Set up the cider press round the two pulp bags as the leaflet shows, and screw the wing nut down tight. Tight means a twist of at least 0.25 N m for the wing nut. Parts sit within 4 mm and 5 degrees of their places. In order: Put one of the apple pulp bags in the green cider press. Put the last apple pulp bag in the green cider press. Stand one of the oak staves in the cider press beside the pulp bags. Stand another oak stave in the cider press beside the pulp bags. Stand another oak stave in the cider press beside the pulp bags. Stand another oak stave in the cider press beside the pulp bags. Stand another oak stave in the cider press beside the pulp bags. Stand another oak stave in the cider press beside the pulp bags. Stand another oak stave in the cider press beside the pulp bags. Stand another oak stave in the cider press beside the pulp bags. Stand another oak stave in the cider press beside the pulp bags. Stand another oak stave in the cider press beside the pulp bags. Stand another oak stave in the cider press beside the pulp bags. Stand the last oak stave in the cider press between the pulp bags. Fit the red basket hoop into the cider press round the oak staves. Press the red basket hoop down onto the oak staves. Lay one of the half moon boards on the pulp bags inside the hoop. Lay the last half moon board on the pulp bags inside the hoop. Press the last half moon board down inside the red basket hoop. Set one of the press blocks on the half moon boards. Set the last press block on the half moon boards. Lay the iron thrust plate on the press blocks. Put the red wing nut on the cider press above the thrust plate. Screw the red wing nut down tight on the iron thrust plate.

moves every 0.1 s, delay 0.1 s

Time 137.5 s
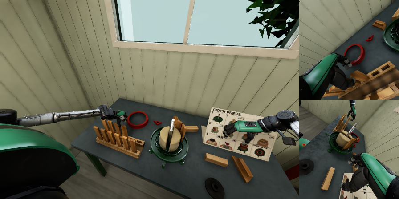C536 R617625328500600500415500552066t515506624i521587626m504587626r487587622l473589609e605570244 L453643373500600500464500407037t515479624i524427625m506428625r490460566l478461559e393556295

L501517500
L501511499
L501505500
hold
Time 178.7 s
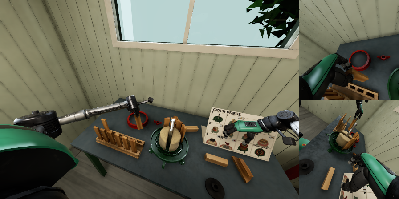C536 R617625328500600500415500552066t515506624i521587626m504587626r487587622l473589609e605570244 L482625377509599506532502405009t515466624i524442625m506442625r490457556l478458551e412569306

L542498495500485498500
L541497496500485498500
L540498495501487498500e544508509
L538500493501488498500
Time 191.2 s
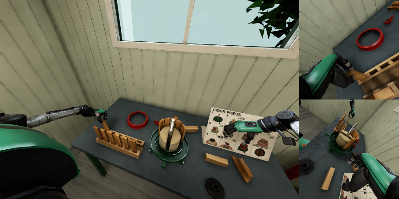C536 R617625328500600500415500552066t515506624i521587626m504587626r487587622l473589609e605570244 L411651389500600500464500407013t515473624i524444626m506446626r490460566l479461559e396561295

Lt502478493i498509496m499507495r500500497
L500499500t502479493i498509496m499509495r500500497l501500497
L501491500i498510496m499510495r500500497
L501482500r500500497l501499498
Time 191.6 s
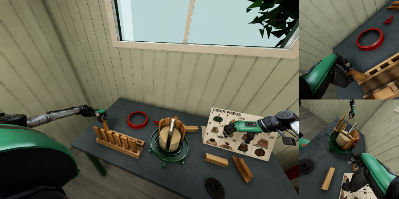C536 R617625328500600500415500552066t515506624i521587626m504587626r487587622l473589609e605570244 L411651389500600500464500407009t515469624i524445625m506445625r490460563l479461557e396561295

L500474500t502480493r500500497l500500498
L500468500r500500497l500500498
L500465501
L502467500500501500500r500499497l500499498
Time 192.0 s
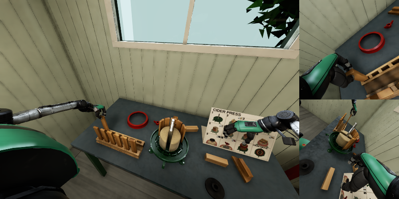C536 R618625328500600500415500552066t515506624i521587626m504587626r487587622l473589609e605570244 L411639389500600500464500407009t515469624i524445625m506445625r490460559l479460554e392554293

L507472497500502500500
L514477494500504500500
L525485489500507500500r500499499l500499499
L535492485500510500500
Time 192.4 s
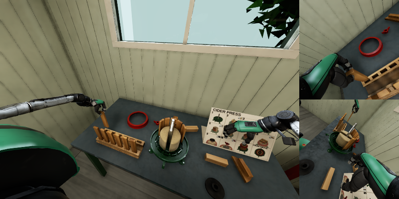C536 R618625328500600500415500552066t515506624i521587626m504587626r487587622l473589609e605570244 L415628388500600500460500408009t515469624i524445625m506445625r490459557l479459552e389547291

L540497483501511500500
L541497484501511500500r499499499l500499499
L541497484500511500500
L541496483501511500500
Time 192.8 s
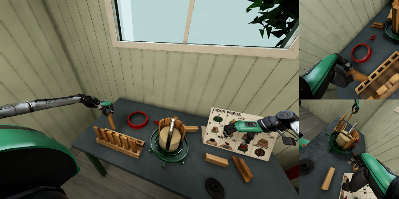C536 R617625328500600500415500552066t515506624i521587626m504587626r487587622l473589609e605570244 L432626380499600502446501416009t515469624i524445625m506445625r490458556l478458551e388544290

L541496482501511500500
L540496482500511500500
L541496482500511500500
L541497482501511500500
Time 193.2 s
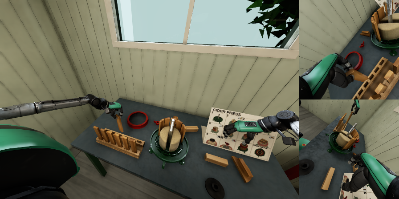C536 R617625328500600500415500552066t515506624i521587626m504587626r487587622l473589609e605570244 L450625372499600503433501426009t515469624i524445625m506445625r490458556l478458551e388545290

L541498481501511499500
L540498482500511499500
L541497482500511500500
L541496482501511500500
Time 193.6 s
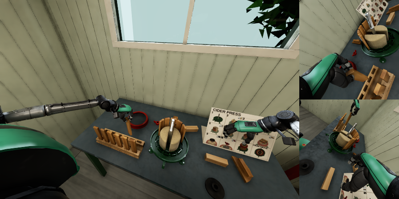C536 R617625328500600500415500552066t515506624i521587626m504587626r487587622l473589609e605570244 L468624364500600504421502439009t515469624i524445625m506445625r490458556l478458551e390549292

L540496481501511500500e510510510
L539496480501511500500
L537497476501511500500
L534499472501511500500
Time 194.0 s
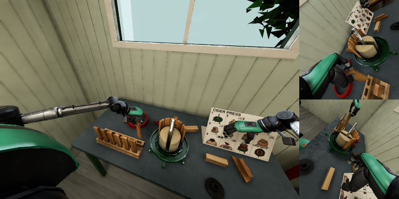C536 R618625328500600500415500552066t515506624i521587626m504587626r487587622l473589609e605570244 L485623356500600506412503453009t515469624i524445625m506445625r490458556l478458551e395555297

L532499471501511500500
L530499470501511500500t501480494r500499500
L530499470500511500500
L530498469500511500500
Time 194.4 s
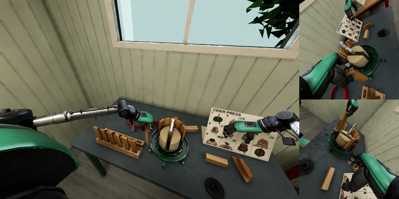C536 R617625328500600500415500552066t515506624i521587626m504587626r487587622l473589609e605570244 L499622343501600507405503468009t515469624i524445625m506445625r490457556l478458551e399560299

L531497469501511500500
L533498469501511500500
L535499471501511500500e522515513
L536499474501512500500
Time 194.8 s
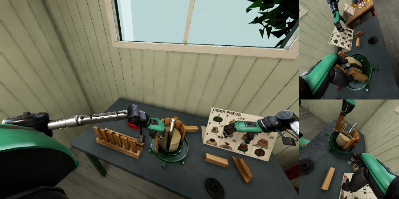C536 R617625328500600500415500552066t515506624i521587626m504587626r487587622l473589609e605570244 L513622329502600508401503484009t515469624i524445625m506445625r490457556l478458551e405566302

L538500480500511500500
L541499485500511500500
L543499491501511500500
L543498497501511500500
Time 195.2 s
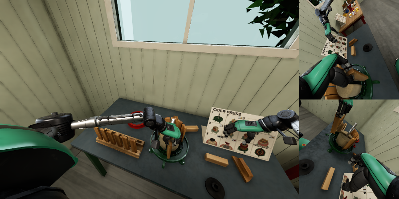C536 R618624328500600500415500552066t515506624i521587626m504587626r487587622l473589609e605570244 L530621321503600508400503502009t515469624i524445625m506445625r490457556l478458551e419573308

L543498503501511500500
L542500509501511500500
L539500516501511500500
L534500523501511499500
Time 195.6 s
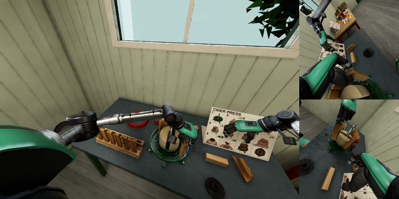C536 R617625328500600500415500552066t515506624i521587626m504587626r487587622l473589609e605570244 L549621323504600509402502519009t515469624i524445625m506445625r490457556l478458551e439576313

L526502529501510499500
L517504531502509499500
L507506526501507499500
L499507519501504500500
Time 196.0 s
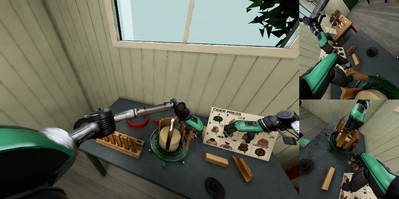C536 R617625328500600500415500552066t515506624i521587626m504587626r487587622l473589609e605570244 L560623335505599510406502533009t515469624i524445625m506445625r490457556l478458551e455574315

L492507512
L488505508
L489504506
L492502504
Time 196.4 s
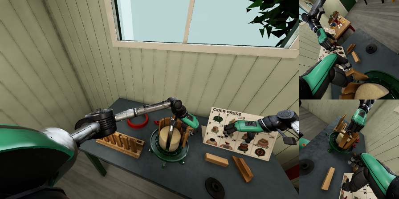C536 R617625328500600500415500552066t515506624i521587626m504587626r487587622l473589609e605570244 L556625340505599510406501535009t515469624i524445625m506445625r490457556l478458551e456574315

hold
hold
hold
L500501500
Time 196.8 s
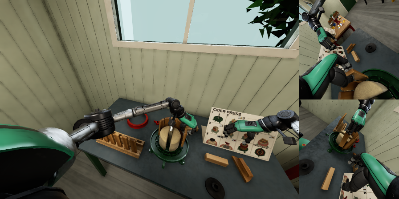C536 R617625328500600500415500552066t515506624i521587626m504587626r487587622l473589609e605570244 L555626341505599510406502535009t515469624i524445625m506445625r490457556l478458551e454574315

L501503500501499500500
L502505500502498501500
L502505499502498501500
L502505500502498501500
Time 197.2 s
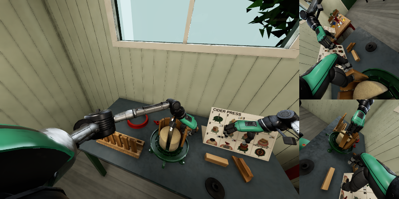C536 R617625328500600500415500552066t515506624i521587626m504587626r487587622l473589609e605570244 L556628341504599512406500534009t515469624i524445625m506445625r490457556l478458551e455575315

L502505500
L501505500
L500505500
L499505500
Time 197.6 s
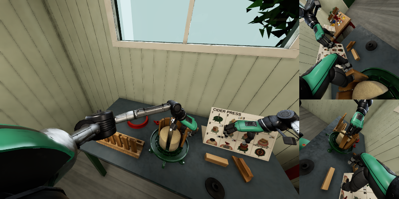C536 R617625328500600500415500552066t515506624i521587626m504587626r487587622l473589609e605570244 L556630341503599513405499532009t515469624i524445625m506445625r490457556l478458551e455575314

L499505499
L500505499
L500503498
L499501497e497498501
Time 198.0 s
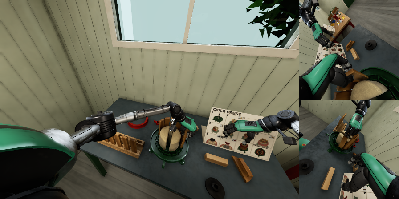C536 R617625328500600500415500552066t515506624i521587626m504587626r487587622l473589609e605570244 L556632341503599513405499532009t515469624i524445625m506445625r490457556l478458551e456576314

L498500497
L498500497
hold
L500501500
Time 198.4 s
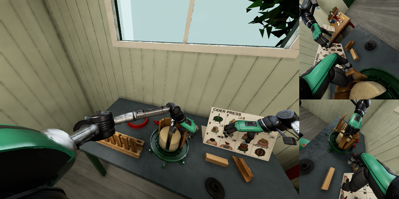C536 R617625328500600500415500552066t515506624i521587626m504587626r487587622l473589609e605570244 L555633340504599513405499532009t515469624i524445625m506445625r490457556l478458551e454576314

L501502502499500500500
L501502503498500500500
L501502504497500501500
L502501505497500501500
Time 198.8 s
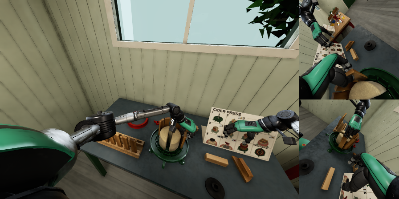C536 R617625328500600500415500552066t515506624i521587626m504587626r487587622l473589609e605570244 L556634341503599511405499532009t515469624i524445625m506445625r490457556l478458551e455576314

L502501506497500501500
L502500506497500501500
L502500506497500502500
L502500506497499502500
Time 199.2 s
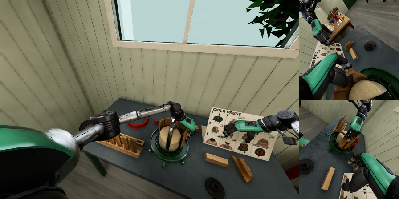C536 R617625328500600500415500552066t515506624i521587626m504587626r487587622l473589609e605570244 L556635343501600506405499532009t515469624i524445625m506445625r490457556l478458551e459576314

L502501505497499501500
L502501504497500501500
L502501504497500501500
L501502504498500501500
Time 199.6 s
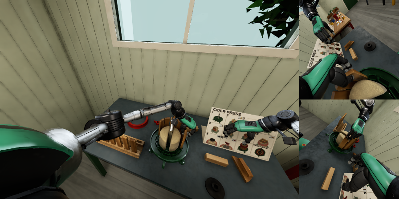C536 R617625328500600500415500552066t515506624i521587626m504587626r487587622l473589609e605570244 L558635345499600502405499532009t514469624i524445625m506445625r490457556l478458551e464574313

L501503502
L500503500
L499499500
hold
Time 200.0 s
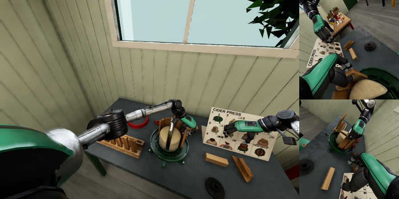C536 R617625328500600500415500552066t515506624i521587626m504587626r487587622l473589609e605570244 L558635346499600500405499532009t514469624i524445625m506445625r490457556l478458551e467574313

L500500500
hold
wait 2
Lt502485495i498508497m500508496
Lt501495499i499503499m500503499
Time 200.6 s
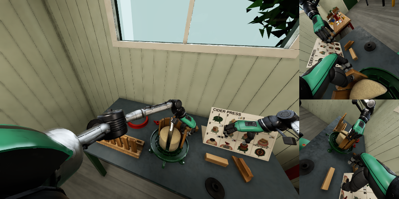C536 R617625328500600500415500552066t515506624i521587626m504587626r487587622l473589609e605570244 L558635346499600500405498532009t515469624i524445625m506445625r490457556l478458551e467574313

Lt500501500i500499500m500499500
Lt500501500
Lt500501500i500498500m500498500
Lt500502500i500497500m500498500
Lt500505500i500492500m500492500r500501501l500501501
Lt500509500i500487500m500487500r500500503l501502504
Li500488500m500487500r500501504l500501503
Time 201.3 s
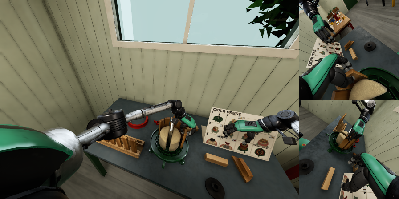C536 R617625328500600500415500552066t515506624i521587626m504587626r487587622l473589609e605570244 L558635346498600500405498532018t514473624i524440625m506440625r490457556l478458551e467574313

Lt501503500i500492500m500492500r500503505l501502505
Lr500503504l500500503
Lr500502504l500500503
L500499500l500500502
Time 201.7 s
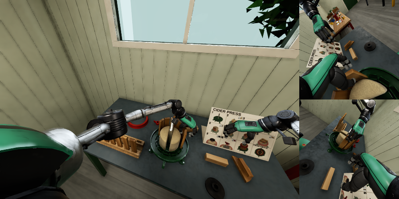C536 R617625328500600500415500552066t515506624i521587626m504587626r487587622l473589609e605570244 L558635346499600500405498532036t515479624i524428625m506428625r490460562l478460556e467574313

L500493500r500500502
L500486499
L499480499r500499501l501500501
L498478499500499500500r500499501
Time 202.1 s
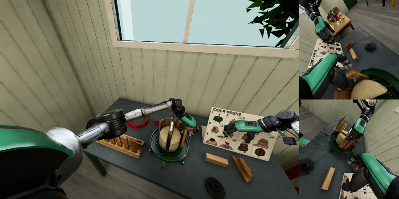C536 R617625328500600500415500552066t515506624i521587626m504587626r487587622l473589609e605570244 L558632346499600500405499532036t515479625i524428625m506428625r490461565l478460558e466573314

L499485499
Ll500501501
hold
hold
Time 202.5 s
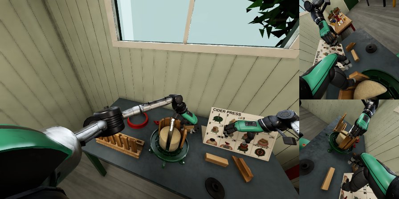C536 R617625328500600500415500552066t515506624i521587626m504587626r487587622l473589609e605570244 L558626346499600501405499531036t515479625i524428625m506428625r490460566l479461560e464572315

hold
L496493491500496500500
L491487482500491500500
L485489477500487500500
L480494475500485500500
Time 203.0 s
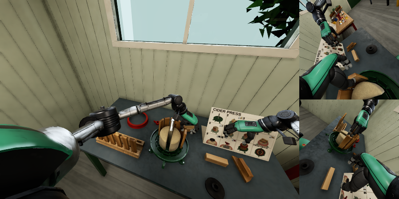C536 R617625328500600500415500552066t515506624i521587626m504587626r487587622l473589609e605570244 L556624342499600501403498525036t515479625i524428625m506428625r490460566l479461560e457572316

L474497477499484499500
L470499482499484499500
L468500487500484500500e460498494
L466500491500483500500
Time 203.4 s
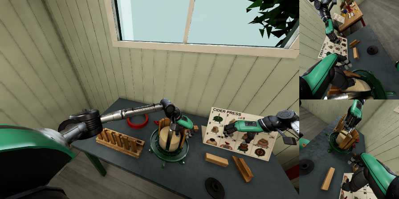C536 R617625328500600500415500552066t515506624i521587626m504587626r487587622l473589609e605570244 L545622333500600500400500501036t515479625i524428625m506428625r490460566l479461560e440575314

L464501496499483500500
L464501500499484500500
L465503504499484501500
L465504507500484501500
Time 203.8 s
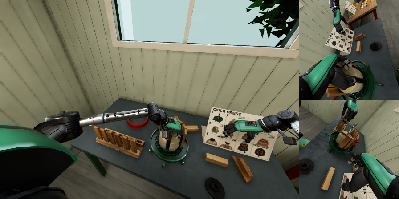C536 R617625328500600500415500552066t515506624i521587626m504587626r487587622l473589609e605570244 L529622331500600500403500476036t515479625i524428625m506428625r490460566l479461560e423573310

L465505508500484500500
L466504509500484500500
L466503509500484500500
L465503508500484501500
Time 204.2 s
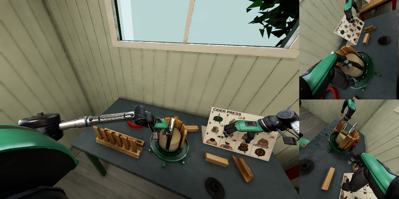C536 R617625328500600500415500552066t515506624i521587626m504587626r487587622l473589609e605570244 L514624334500600500412500453036t515479625i524428625m506428625r490460566l479461560e410569304

L465504507500484501500
L465504507500484500500
L465504507500484500500
L466504508500483500500
